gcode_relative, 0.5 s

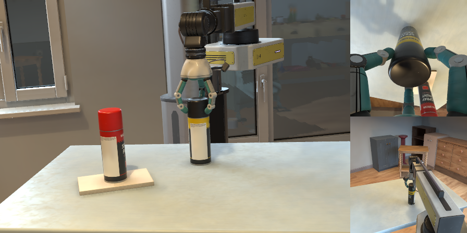R 209 -545 976, 0 -1 -100, 35 -94 1, 58, tips 0 -36 145, 32 20 145, -33 20 145. Camera 1058 -1769 1299, -59 77 -23, 80 60 -6

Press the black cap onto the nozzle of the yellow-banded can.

G91 G1 X0.6 Y-0.4 Z11.9 A0.0 B0.0 C0.0 S43.9
